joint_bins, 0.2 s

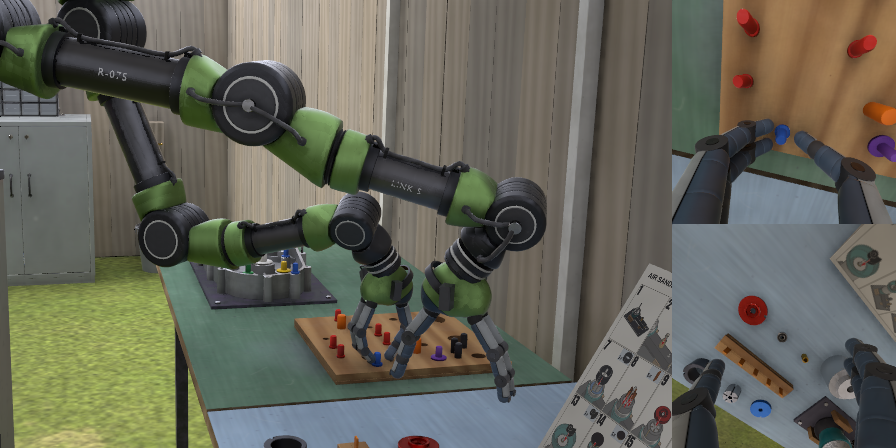R joints 3 73 3 11 -114 18, 707 -237 133, 0 -1 -100, 94 -34 0, 126, tips 0 -75 146, 12 74 147, -12 74 147. L joints -17 17 89 -24 -81 -138, 596 107 41, -8 -3 -100, 88 46 -8, 22, tips 0 20 146, 12 -19 147, -12 -19 147. Torso joints 655. Base. Camera 668 -1392 567, -10 97 -20, 99 11 3

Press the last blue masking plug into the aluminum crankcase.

128 128 128 128 128 128 255 128 128 128 128 128 128 128 128 128 128 128 128 128 128 128 45 128 128 128 128 128 128 128 128 128 128 128 128 128
